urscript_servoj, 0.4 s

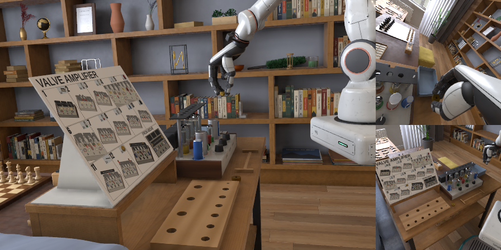R joints 55 3 122 -2 21 -10, 397 -436 1012, -1 -1 -100, 61 -79 0, 16, tips 21 47 176, 34 84 178, 9 83 177, -15 61 79, -31 60 72. Torso joints 533. Base. Camera 700 1028 1178, -10 -98 -20, -99 12 -6
servoj([0.9574, 0.0523, 2.1226, -0.0407, 0.3718, -0.1831])
rq_move(226)
set_thumb([0.021, 0.047, 0.176])
set_index([0.034, 0.084, 0.178])
set_middle([0.009, 0.083, 0.177])
set_ring([-0.015, 0.061, 0.079])
set_little([-0.031, 0.060, 0.072])
set_torso([0.533])
set_base([0.000, 0.000, 0.0000])

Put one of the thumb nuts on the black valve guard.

servoj([1.0131, 0.0864, 2.0583, 0.4119, 0.5083, -0.9286])
rq_move(253)
set_thumb([0.024, 0.074, 0.167])
set_index([0.031, 0.069, 0.172])
set_middle([0.008, 0.071, 0.172])
set_little([-0.030, 0.060, 0.072])
set_base([0.000, 0.000, -0.0001])
